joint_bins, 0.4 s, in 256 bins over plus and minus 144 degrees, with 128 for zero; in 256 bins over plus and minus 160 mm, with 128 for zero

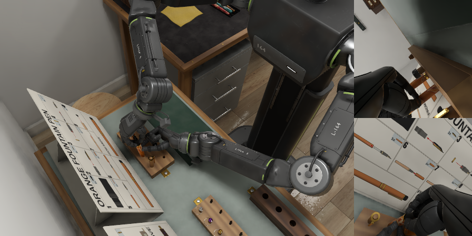R joints 100 28 -116 96 65 -66 95, 573 -109 109, -11 6 -99, 94 -30 -13, 5, tips 13 30 103, 19 48 105, 5 48 105, -8 34 50, -17 33 45. L joints 58 21 -96 91 -52 -25 31, 556 -103 68, 96 -25 -14, 26 97 0, 0, tips 13 -34 103, 14 -46 105, 6 -37 55, -9 -35 49, -18 -35 44. Torso joints 742. Base. Camera 791 344 917, -37 -45 -81, -78 63 0

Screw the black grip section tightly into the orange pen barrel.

133 120 119 123 139 128 139 18 127 119 131 129 134 130 128 133 131 128 128 129 128 128 129 128 128 128 128 128 128 128 0 128 128 128 128 128 128 128 128 128 128 128 128 128 128 128 130 128 128 128
